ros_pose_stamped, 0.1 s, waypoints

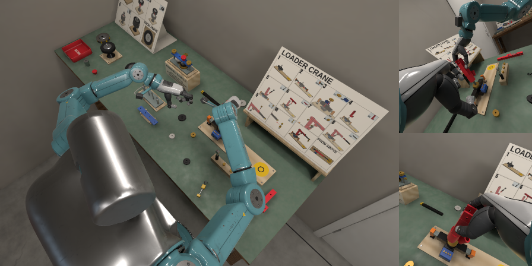R 580 114 205, 4 38 -92, 100 1 5, 24, tips 16 27 124, 23 66 125, 6 66 125. L 463 247 205, 11 -41 -91, -64 67 -38, 31, tips 16 -15 107, 16 -78 108, 6 -44 74. Base. Camera 78 -275 1043, 35 39 -85, 74 -68 0
right_pose: {position: {x: 0.5798, y: 0.1141, z: 0.2050}, orientation: {x: -0.686, y: -0.701, z: -0.154, w: 0.120}}
right_gripper: {position: 0.0242}
right_thumb: {thumb_x: 0.0161, thumb_y: 0.0268, thumb_z: 0.1241}
right_index: {index_x: 0.0233, index_y: 0.0662, index_z: 0.1252}
right_middle: {middle_x: 0.0064, middle_y: 0.0657, middle_z: 0.1249}
left_pose: {position: {x: 0.4630, y: 0.2467, z: 0.2048}, orientation: {x: 0.346, y: -0.913, z: 0.216, w: 0.020}}
left_gripper: {position: 0.0306}
left_thumb: {thumb_x: 0.0156, thumb_y: -0.0154, thumb_z: 0.1072}
left_index: {index_x: 0.0159, index_y: -0.0783, index_z: 0.1077}
left_middle: {middle_x: 0.0063, middle_y: -0.0437, middle_z: 0.0741}
base: {forward: 0.0000, left: 0.0000, turn_left: 0.000}

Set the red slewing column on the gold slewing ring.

right_pose: {position: {x: 0.5811, y: 0.1148, z: 0.1916}, orientation: {x: -0.686, y: -0.704, z: -0.152, w: 0.106}}
right_gripper: {position: 0.0096}
right_thumb: {thumb_x: 0.0151, thumb_y: 0.0431, thumb_z: 0.1201}
right_index: {index_x: 0.0223, index_y: 0.0572, index_z: 0.1233}
right_middle: {middle_x: 0.0063, middle_y: 0.0588, middle_z: 0.1230}
left_pose: {position: {x: 0.4638, y: 0.2458, z: 0.2034}, orientation: {x: 0.347, y: -0.913, z: 0.215, w: 0.020}}
left_gripper: {position: 0.0314}
left_thumb: {thumb_x: 0.0157, thumb_y: -0.0150, thumb_z: 0.1071}
left_index: {index_x: 0.0160, index_y: -0.0787, index_z: 0.1077}
left_middle: {middle_x: 0.0063, middle_y: -0.0437, middle_z: 0.0738}
base: {forward: 0.0000, left: -0.0004, turn_left: 0.000}
